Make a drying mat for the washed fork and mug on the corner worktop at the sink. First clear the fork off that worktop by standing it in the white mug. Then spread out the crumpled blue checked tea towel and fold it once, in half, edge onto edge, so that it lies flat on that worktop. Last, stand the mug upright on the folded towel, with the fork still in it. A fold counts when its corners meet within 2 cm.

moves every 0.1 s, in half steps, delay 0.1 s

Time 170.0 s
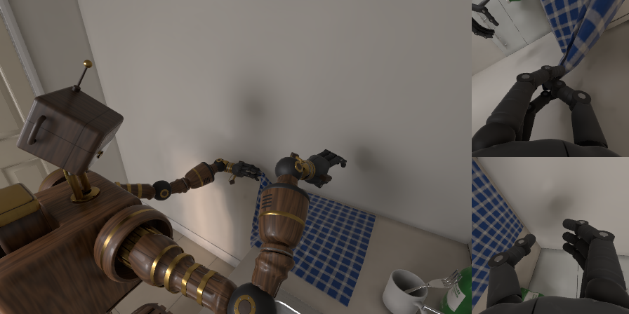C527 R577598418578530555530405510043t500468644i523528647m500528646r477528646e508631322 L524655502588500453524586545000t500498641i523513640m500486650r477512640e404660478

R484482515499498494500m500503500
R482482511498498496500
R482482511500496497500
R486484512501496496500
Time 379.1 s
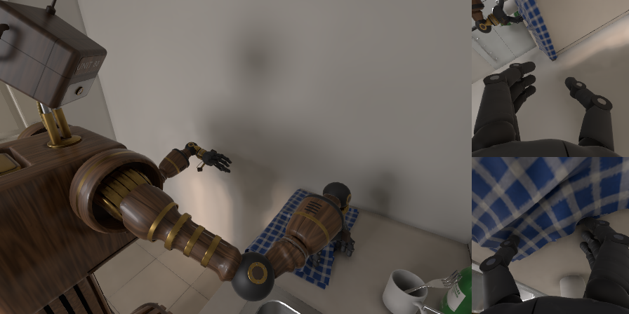C527 R574660382506599492590498543111t500433645i523564647m500562647r477562647e505617333 L483647508584528454504582556049t500534645i523467647m500468647r477467647e380649471

R495502496500498500500t500493498r500505500
R495502496t500489498i500509500m500508500r500508500
R495502496499498502500t500494499i500507500
Ri500508499m500506500r500506500
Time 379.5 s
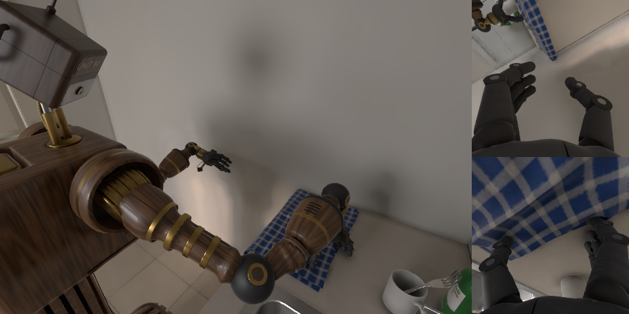C527 R573661381506599492589498545126t500423643i523573646m500571647r477571647e505616331 L483647508584528454504582557049t500534645i523467647m500468647r477467647e380649471

R500500500500500500500t500500502m500503500r500503500
Rt500502502i500503499
R501500498t500503502i500501500
Ri500499500
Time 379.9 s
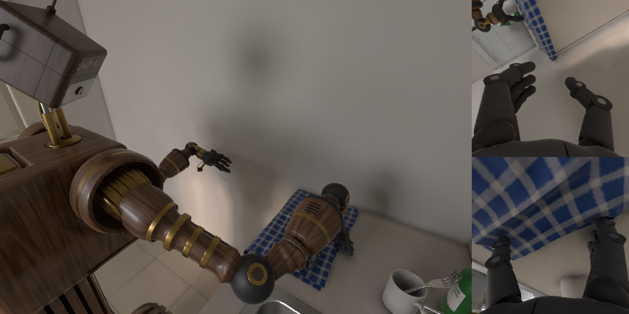C527 R573661381506599492589499545126t500422644i523579645m500574647r477574647e505616331 L483647508584528454504582557049t500534645i523467647m500468647r477467647e380649471

Rt500503502i500498501
Rt500503502i500497501
R500502500i500497501
Rt500504501i500497501
Ri500497501
Ri500497501
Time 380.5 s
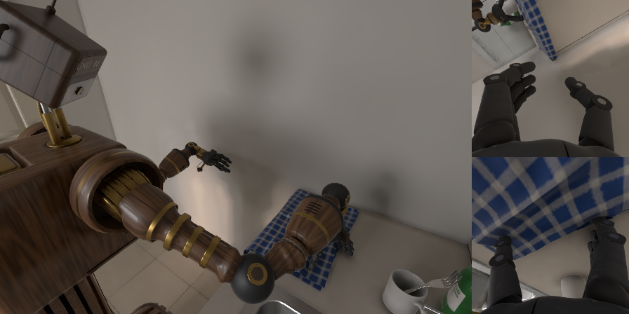C527 R573661381506599491589499545126t500424645i523576646m500574647r477574647e505616331 L483647508584528454504582556049t500534645i523467647m500468647r477467647e380649471

hold
Ri500497500
Ri500497500
R500498500499500502500
R502494501496500505500i500498501
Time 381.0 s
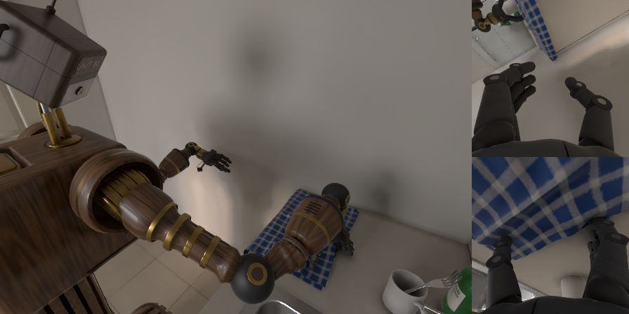C527 R573660381505599491589499545126t500425645i523573646m500574647r477574647e505616332 L483647508584528454504582557049t500534645i523467647m500468647r477467647e380649471

R503490500494500508500t500501500
R502488501494498508500m500499500r500499500
R502492501494496508500t500502501i500498501r500498501
R506494499495496506500t500507502i500496501m500496501r500496501
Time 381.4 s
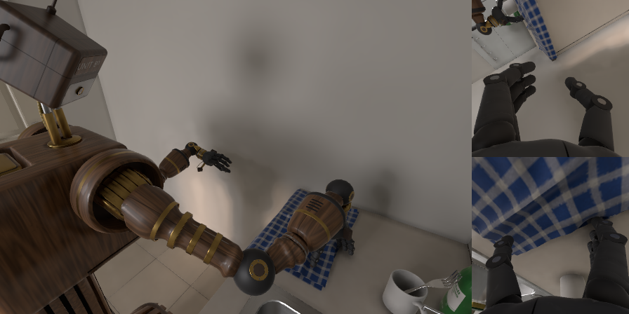C527 R573658381499599487589507546126t500427645i523572647m500573647r477573647e506619339 L483647508584528454504582557049t500534645i523467647m500468647r477467647e380649471

R507498500498494503500t500501500i500501500m500500501r500499500
R508500499497492500500t500507502i500497501m500497501r500496501
R508500499498490499500t500500498i500498499m500497499r500498499
R508498499500490500500t500501498m500496499r500497499
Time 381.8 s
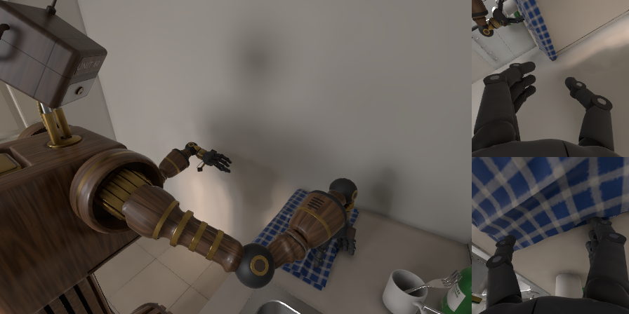C527 R575658381498599486586509551120t500432647i523569648m500570648r477569648e507620342 L483647508584528454504582557049t500534645i523467647m500468647r477467647e380649471

R508500499500492500500t500500498i500498499r500497499
R507500500500492500500t500502499i500497499m500497499r500496499
R504500501501494498500t500501500i500499500m500499500r500499500
R500502500502498497500t500507502i500496501m500496501r500496501
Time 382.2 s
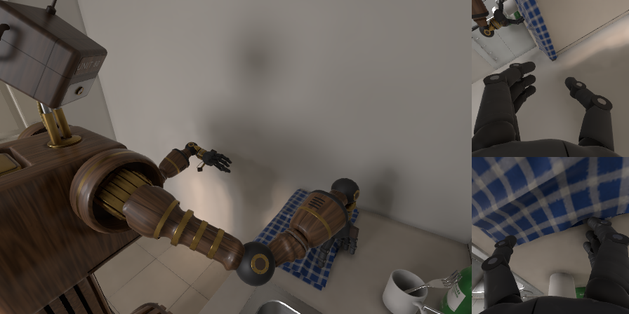C527 R577658381499599486583509556115t500433645i523566647m500566647r477565646e507620343 L483647508584528454504582556049t500534645i523467647m500468647r477467647e380649471

R500504497505500494500t500502500i500498500m500498500r500499500
R500504497506500492500t500505502i500497501m500497501r500496501
R498506499508500493500t500512502i500493501m500493501r500492501
R498508499508500493500t500501500i500499500m500499500r500499500
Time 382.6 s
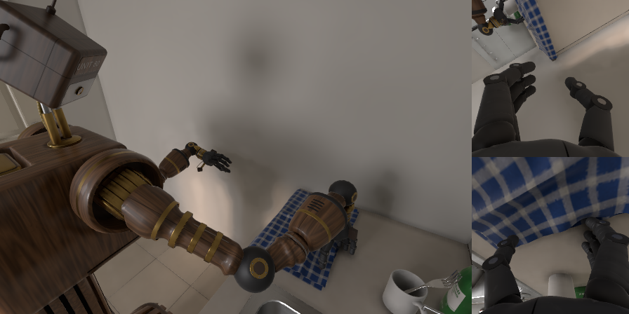C527 R577660380505599490583502556107t500438647i523563647m500563648r477562647e506619337 L483647508584528454504582557049t500534645i523467647m500468647r477467647e380649471

R498506499t500507501i500496501m500496501r500496501
R498506499503500500500t500493498i500502499m500503499r500504499
Rt500493497
Rt500491497
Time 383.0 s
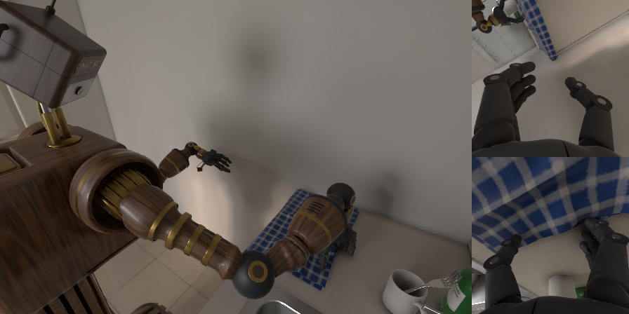C527 R577660380506599492583499556107t500438646i523563647m500562647r477561647e506617334 L483647508584528454504582557049t500534645i523467647m500468647r477467647e380649471

R502504501501500498500
Rt500495499
Rt500497499
hold
Rt500499500
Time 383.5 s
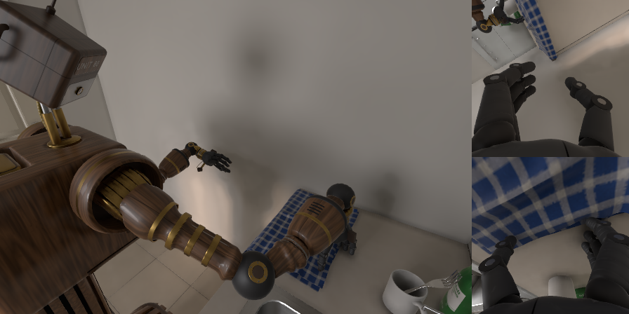C527 R577661381507599493583498556114t500432644i523564646m500564647r477563647e506617334 L483647508584528454504582557049t500534645i523467647m500468647r477467647e380649471

Rt500499500
Ri500501500m500501500r500502500
R500502497t500498500i500503500m500502500r500503500
R498502496499500502500t500500501m500501500r500501500
R496502495t500496501i500507500m500504500r500504500
R496502495500498500500t500497501i500503500m500501500r500501500
R495502494t500493500i500508499m500506500r500506500
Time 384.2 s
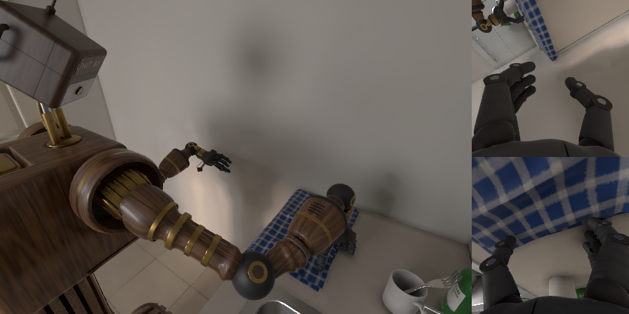C527 R576660380507600493583499556118t500431645i523568647m500567647r477567647e505616332 L483647508584528454504582556049t500534645i523467647m500468647r477467647e380649471

R495502494499498502500t500495499i500505499m500502500r500502500
R496502495t500492498i500510499m500506500r500506500
R495502496t500495499i500508499
Rt500497500
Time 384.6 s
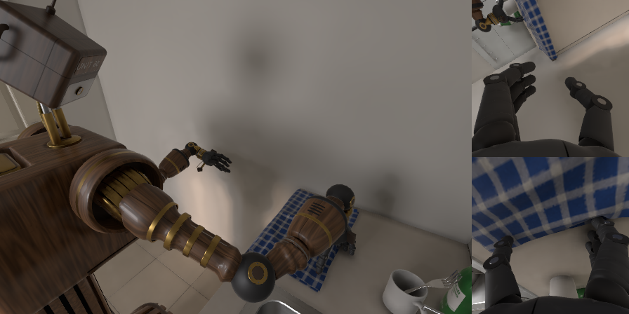C527 R575661379506600492582499558126t500424644i523576646m500572647r477572647e505615330 L483647508584528454504582556049t500534645i523467647m500468647r477467647e380649471

R498502499500498500500t500501501m500501500
Rt500503501i500499500
Rt500503501i500498500
Rt500503501i500497501
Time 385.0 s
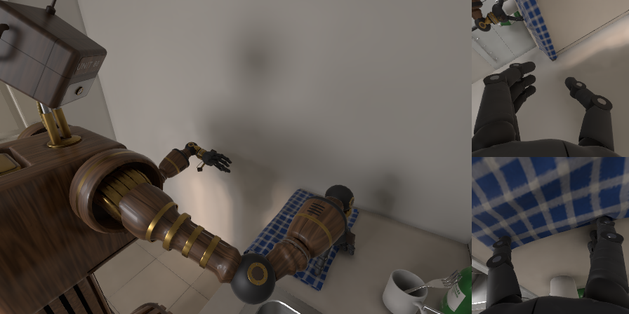C527 R575661379506600492581499558126t500423644i523579645m500574647r477574647e505615330 L483647508584528454504582557049t500534645i523467647m500468647r477467647e380649471

Ri500496501
Ri500496501
Ri500495501
Rt500502501i500495501
hold
R501502498
Ri500497502
Rt500502501
Ri500497502
R500500500
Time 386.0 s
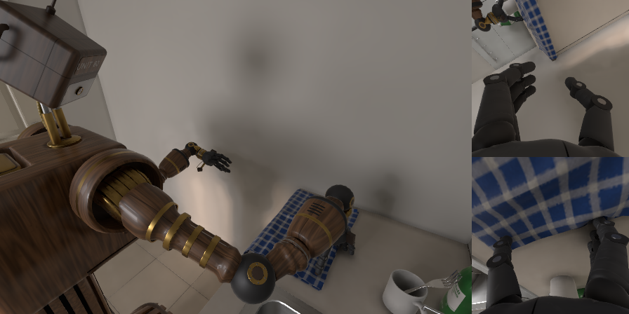C527 R575660379506600493581499558126t500425645i523574647m500574647r477574647e505615330 L483647508584528454504582556049t500534645i523467647m500468647r477467647e380649471

R500496500501500498500
R502488501
R502478504501500496500i500499500
R505474514504498495500t500499500i500502499
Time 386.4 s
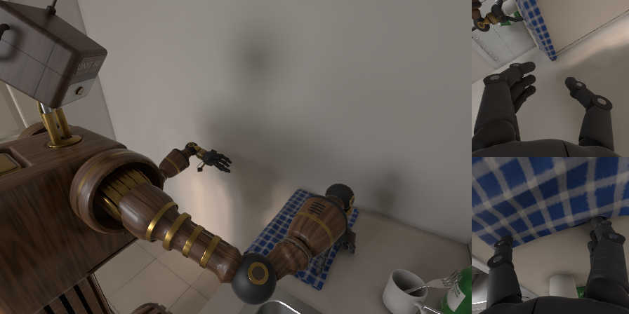C527 R575658379508599493581497558126t500426646i523572648m500574647r477574647e505613329 L484647508584528454504582557049t500534645i523467647m500468647r477467647e380649471

R511476525505492496500
R516482539507486498500
R520486547508482499500
R523494549507482500500
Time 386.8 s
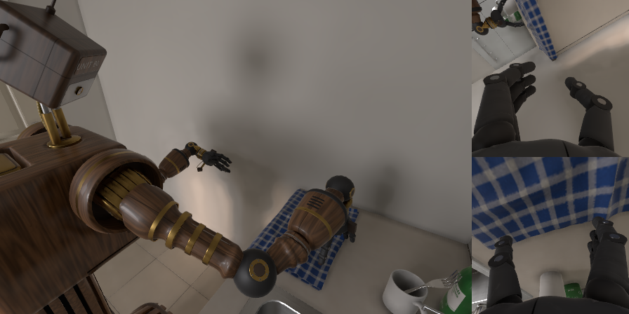C527 R579654387510599500575493565126t500424645i523574647m500574647r477574647e507617337 L483647508584528454504582557049t500534645i523467647m500468647r477467647e380649471

R522504551504480505500
R519512549501480508500
R520516544501480508500
R514520532500486507500
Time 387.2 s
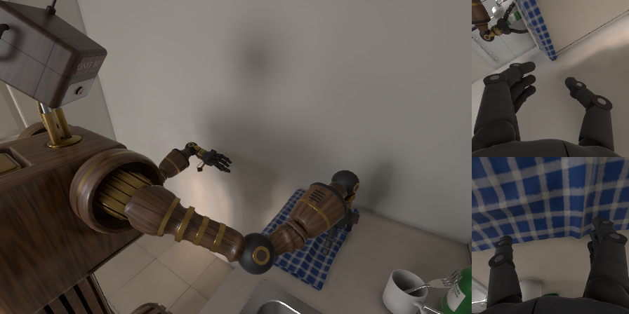C527 R584656398504600503565495576126t500424645i523574647m500574647r477574647e509621356 L483647508584528454504582557049t500534645i523467647m500468647r477467647e380649471

R507524518496494505500
R502522507496498502500
R500514503499500502500
R502508501499500502500
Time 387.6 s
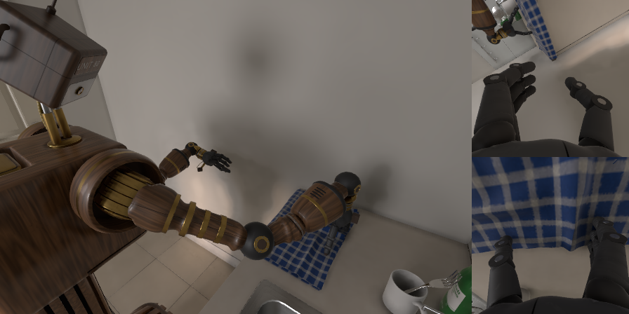C527 R585660401500600501563499578126t500424645i523574647m500574647r477574647e509622363 L483647508584528454504582557049t500534645i523467647m500468647r477467647e380649471

hold
R501504498t500501500
R505504494
R511504488t500501500
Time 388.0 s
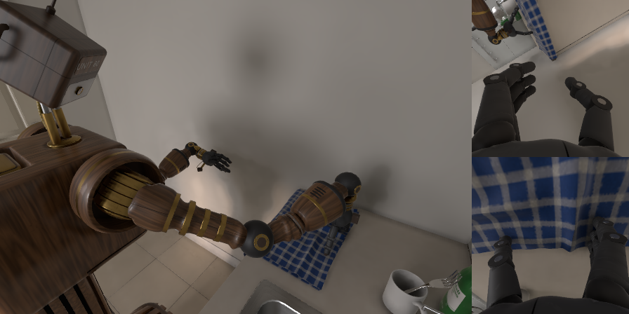C527 R585661400500600501562499578126t500424645i523574647m500574647r477574646e510621364 L483647508584528454504582557049t500534645i523467647m500468647r477467647e380649471

R519504481500498500500
R524504478
R525504476500498500500t500502500
R521504478500498500500
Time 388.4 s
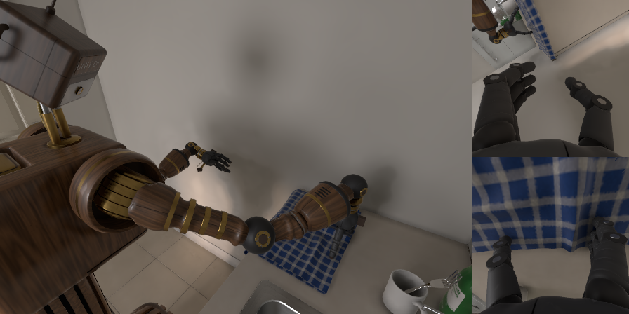C527 R589661397500600501561499579126t500424644i523574647m500574647r477575646e511618365 L483647508584528454504582556049t500534645i523467647m500468647r477467647e380649471

R515502483
R510502490
Rt500501501r500498501
hold
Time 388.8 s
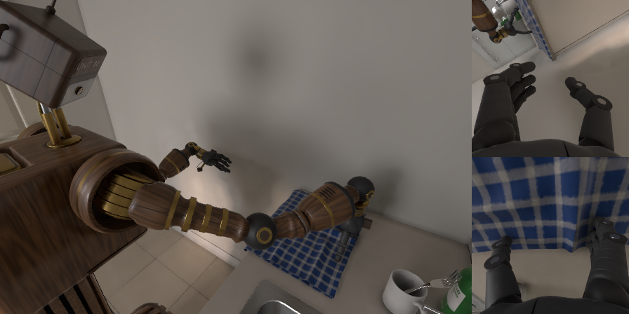C527 R591661394500600501561499580126t500424644i523574647m500574647r477575646e512616365 L483647508584528454504582556049t500534645i523467647m500468647r477467647e380649471

hold
Rr500498501
Rt500501501
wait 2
Rr500498501
R502504497
R506504492
R513504485501498498500r500497501
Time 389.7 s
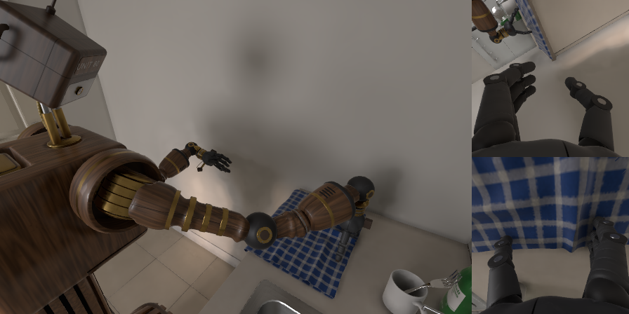C527 R592661394500600501561500580126t500424645i523574647m500574647r477574647e512616366 L483647508584528454504582556049t500534645i523467647m500468647r477467647e380649471

R521504478
R526504474500496500500t500501500
R529504474
R524504478500498500500
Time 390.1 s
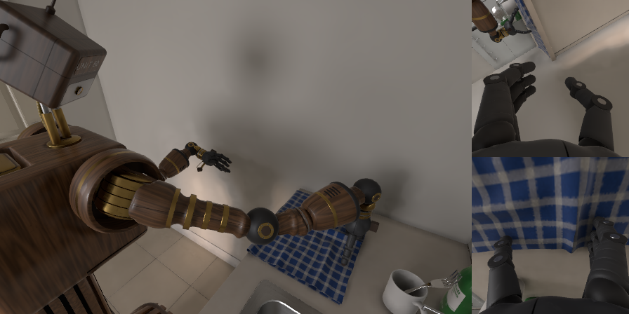C527 R596661390500600501559499581126t500424645i523574647m500574647r477573647e514609369 L483647508584528454504582557049t500534645i523467647m500468647r477467647e380649471

R515504483r500499500
R508504489
hold
hold
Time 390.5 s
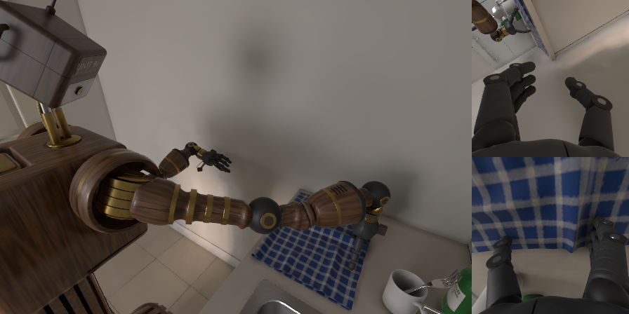C527 R599661387500600501558499581126t500424645i523574647m500574647r477574646e515606370 L483647508584528454504582556049t500534645i523467647m500468647r477467647e380649471

hold
R501500498
R502496501t500503500i500497500m500497500r500497500
R502488501t500507503i500496502m500496502r500496502
R498478503t500515505i500492503m500492503r500492503
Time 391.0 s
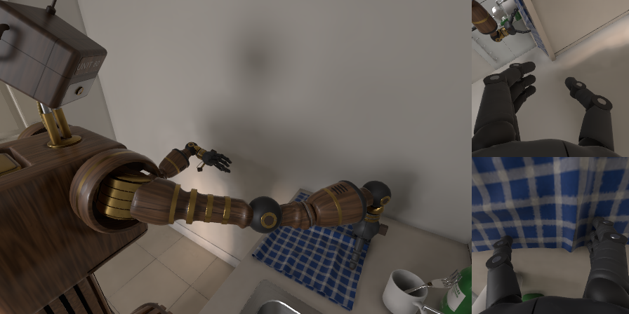C527 R599660387500600501558500581126t500427645i523572647m500572647r477571647e515606370 L484647508584528454504582557049t500534645i523467647m500468647r477467647e380649471

R490474507501502498500t500523505i500489503m500488503r500488503
R482478514502506497500t500519504m500490502r500490502
R474486518504508495500t500495496i500501497m500502497r500501497
R466492522504510498500t500488495i500504497m500504497r500505497
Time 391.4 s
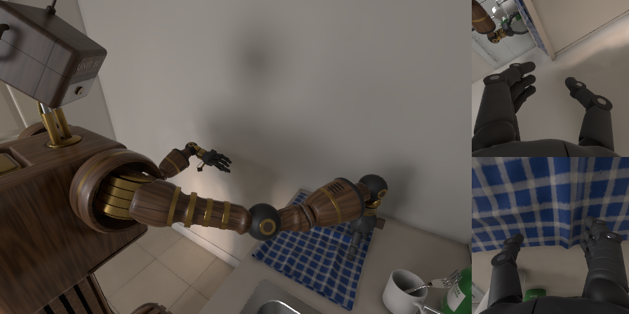C527 R596655390503600502561497579100t500445650i523562649m500562649r477561649e513612365 L483647508584528454504582556049t500534645i523467647m500468647r477467647e380649471

R462500524502512501500t500493498i500504499m500504499r500504499
R462506524500512503500t500494497i500502499m500501499r500502499
R467512521499510504500
R474516516499508504500t500497498m500500499
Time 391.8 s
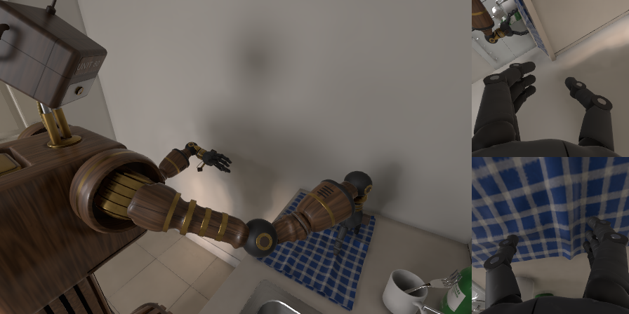C527 R588656396502600502568497574114t500434646i523566647m500566647r477566647e511618360 L483647508584528454504582556049t500534645i523467647m500468647r477467647e380649471

R484520508
R493522502
R499516502500500500500
R499508502
